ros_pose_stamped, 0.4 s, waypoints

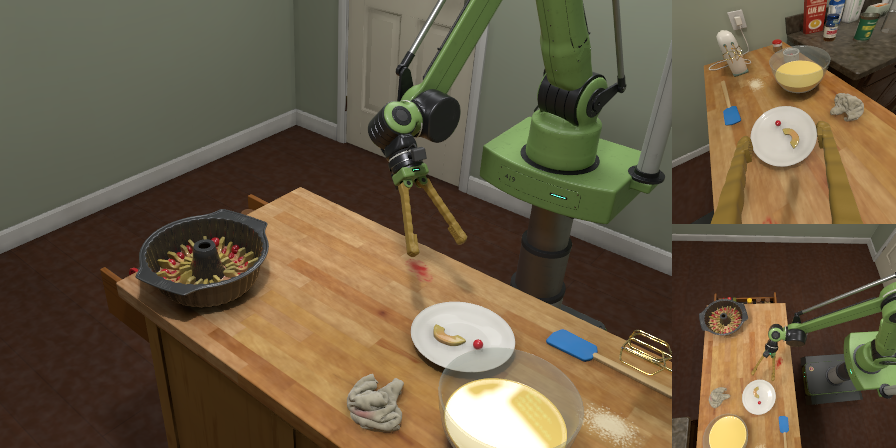R 735 74 1052, 29 71 -65, 94 -33 6, 96. Camera 1681 653 1798, -63 -56 -54, -67 74 1
pose: {position: {x: 0.7350, y: 0.0739, z: 1.0521}, orientation: {x: -0.733, y: -0.534, z: -0.359, w: 0.219}}
gripper: {position: 0.0960}

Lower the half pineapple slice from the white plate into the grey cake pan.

pose: {position: {x: 0.7423, y: 0.0786, z: 1.0580}, orientation: {x: -0.745, y: -0.499, z: -0.368, w: 0.247}}
